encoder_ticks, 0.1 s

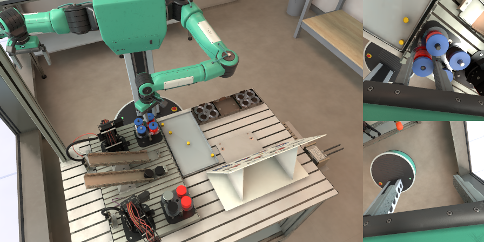R joints 110 98 -76 134 -67 116 -139, 295 -449 1169, -1 -1 -100, 0 -100 1, 110. L joints 78 20 -86 104 -101 93 -62, 510 0 946, 0 1 -100, 56 -83 -1, 39. Torso joints 661. Base. Camera 1331 -14 1926, -61 12 -78, 21 98 -1
3295,3168,1187,3578,1285,3370,466,110,2933,2272,1073,3228,897,3108,1337,39,661,0,0,2048

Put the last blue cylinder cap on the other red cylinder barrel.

3295,3167,1187,3578,1286,3370,466,110,2925,2272,1068,3227,888,3100,1336,28,661,0,0,2048
